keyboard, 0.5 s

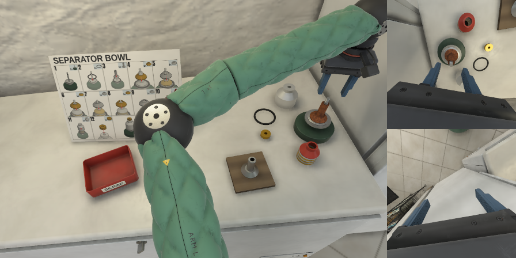R 690 424 251, 0 100 0, -97 0 24, 110. L 360 481 495, 0 100 0, -97 0 24, 51. Camera 662, -6 78 62, 100 8 0

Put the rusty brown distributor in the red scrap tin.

R> d1 s1 L> d1 f2
